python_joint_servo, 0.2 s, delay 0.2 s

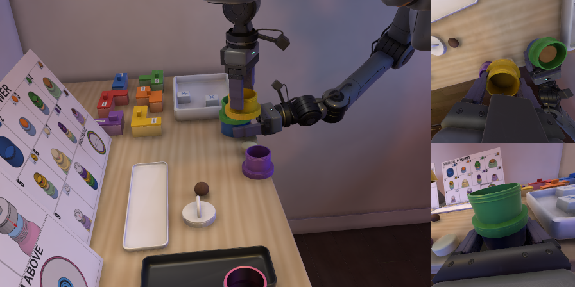R joints 7 29 -63 96 31 -1 -155, 479 -18 21, 86 51 -9, 51 -86 0, 81. L joints 95 27 -98 111 -83 2 172, 419 100 160, -1 0 -100, -3 -100 0, 65. Torso joints 535. Base. Camera 156 955 557, 31 -81 -50, -94 -35 -3
right.servo_j([0.123, 0.505, -1.106, 1.681, 0.538, -0.017, -2.708])
right.gripper.move(0.081)
left.servo_j([1.657, 0.478, -1.714, 1.939, -1.448, 0.042, 2.997])
left.gripper.move(0.065)
torso.move(0.535)
base.move(0.000, 0.000, 0.000)

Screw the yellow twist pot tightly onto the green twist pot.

right.servo_j([0.125, 0.513, -1.107, 1.700, 0.539, -0.032, -2.710])
right.gripper.move(0.073)
left.servo_j([1.738, 0.259, -1.801, 1.720, -1.360, 0.130, 3.012])
left.gripper.move(0.061)
torso.move(0.529)
